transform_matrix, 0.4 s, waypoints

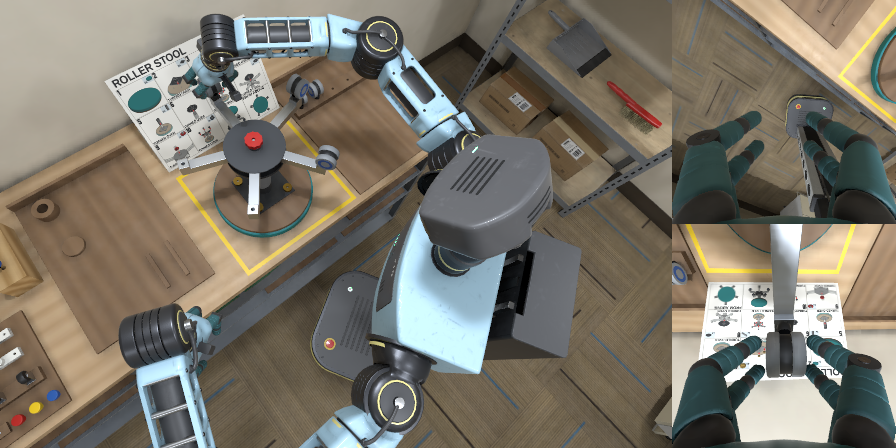R 672 -275 1101, 40 -17 -90, 47 88 4, 46, tips 18 -31 131, 19 31 131, -19 31 131, -19 -30 131. L 402 273 1124, 0 0 -100, 6 -100 0, 45, tips 18 30 131, 19 -31 131, -19 -31 131, -19 31 131. Base. Camera 217 240 1861, 5 -36 -93, -93 -36 9
right matrix: -0.787 0.470 0.400 0.672 0.440 0.882 -0.171 -0.275 -0.433 0.041 -0.901 1.101; gripper: 0.046; thumb: 0.018 -0.031 0.131; index: 0.019 0.031 0.131; middle: -0.019 0.031 0.131; ring: -0.019 -0.030 0.131
left matrix: 0.998 0.065 0.001 0.402 0.065 -0.998 0.002 0.273 0.001 -0.002 -1.000 1.124; gripper: 0.045; thumb: 0.018 0.030 0.131; index: 0.019 -0.031 0.131; middle: -0.019 -0.031 0.131; ring: -0.019 0.031 0.131
base: 0.000 0.000 0.000

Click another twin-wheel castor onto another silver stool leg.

right matrix: -0.787 0.470 0.399 0.672 0.440 0.882 -0.172 -0.275 -0.433 0.041 -0.901 1.115; thumb: 0.018 -0.032 0.131; middle: -0.019 0.033 0.131; ring: -0.019 -0.032 0.131
left thumb: 0.019 0.030 0.131; middle: -0.019 -0.030 0.131
